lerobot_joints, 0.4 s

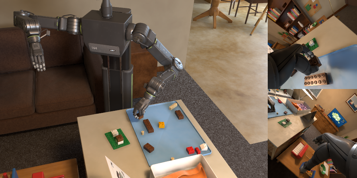R joints 116 75 -99 126 -84 64 -164, 440 -225 358, 0 0 -100, 80 60 0, 81, tips 13 -10 103, 18 89 104, 3 90 105, -11 90 102, -24 88 86. L joints -22 41 11 125 58 -67 -24, 368 291 74, 0 -1 -100, -79 61 0, 26, tips 13 -21 104, 19 -59 105, 6 -60 105, -8 -34 48, -17 -32 45. Torso joints 771. Base. Camera 1500 554 1054, -80 -21 -57, -26 96 1
{"right_j1.pos": 116.3, "right_j2.pos": 75.1, "right_j3.pos": -98.8, "right_j4.pos": 125.6, "right_j5.pos": -84.4, "right_j6.pos": 63.5, "right_j7.pos": -164.4, "right_grip.pos": 100, "right_thumb_x.pos": 12.5, "right_thumb_y.pos": -10.3, "right_thumb_z.pos": 103.3, "right_index_x.pos": 17.7, "right_index_y.pos": 89.0, "right_index_z.pos": 104.3, "right_middle_x.pos": 3.3, "right_middle_y.pos": 89.5, "right_middle_z.pos": 105.3, "right_ring_x.pos": -10.5, "right_ring_y.pos": 89.9, "right_ring_z.pos": 102.2, "right_little_x.pos": -23.7, "right_little_y.pos": 87.9, "right_little_z.pos": 85.7, "left_j1.pos": -21.6, "left_j2.pos": 41.2, "left_j3.pos": 11.3, "left_j4.pos": 124.7, "left_j5.pos": 58.1, "left_j6.pos": -67.4, "left_j7.pos": -23.7, "left_grip.pos": 32, "left_thumb_x.pos": 12.6, "left_thumb_y.pos": -21.1, "left_thumb_z.pos": 104.1, "left_index_x.pos": 19.3, "left_index_y.pos": -59.2, "left_index_z.pos": 105.0, "left_middle_x.pos": 5.7, "left_middle_y.pos": -59.7, "left_middle_z.pos": 104.9, "left_ring_x.pos": -7.8, "left_ring_y.pos": -34.2, "left_ring_z.pos": 48.4, "left_little_x.pos": -17.1, "left_little_y.pos": -32.2, "left_little_z.pos": 45.4, "t1.pos": 771.0, "forward.pos": 0.0, "left.pos": 0.0, "turn_left.pos": 0.0}

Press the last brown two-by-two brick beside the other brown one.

{"right_j1.pos": 116.5, "right_j2.pos": 75.2, "right_j3.pos": -98.7, "right_j4.pos": 125.6, "right_j5.pos": -84.2, "right_j6.pos": 63.6, "right_j7.pos": -164.4, "right_grip.pos": 100, "right_thumb_x.pos": 12.5, "right_thumb_y.pos": -10.3, "right_thumb_z.pos": 103.3, "right_index_x.pos": 17.8, "right_index_y.pos": 89.0, "right_index_z.pos": 104.3, "right_middle_x.pos": 3.3, "right_middle_y.pos": 89.5, "right_middle_z.pos": 105.3, "right_ring_x.pos": -10.6, "right_ring_y.pos": 89.9, "right_ring_z.pos": 102.2, "right_little_x.pos": -23.7, "right_little_y.pos": 87.8, "right_little_z.pos": 85.8, "left_j1.pos": 7.3, "left_j2.pos": 39.7, "left_j3.pos": -14.6, "left_j4.pos": 111.9, "left_j5.pos": 55.2, "left_j6.pos": -69.0, "left_j7.pos": -20.2, "left_grip.pos": 13, "left_thumb_x.pos": 15.5, "left_thumb_y.pos": -48.1, "left_thumb_z.pos": 94.0, "left_index_x.pos": 17.7, "left_index_y.pos": -43.2, "left_index_z.pos": 100.0, "left_middle_x.pos": 5.0, "left_middle_y.pos": -46.7, "left_middle_z.pos": 99.9, "left_ring_x.pos": -7.9, "left_ring_y.pos": -34.3, "left_ring_z.pos": 48.1, "left_little_x.pos": -16.8, "left_little_y.pos": -32.1, "left_little_z.pos": 45.7, "t1.pos": 770.2, "forward.pos": 0.1, "left.pos": 0.0, "turn_left.pos": 0.0}
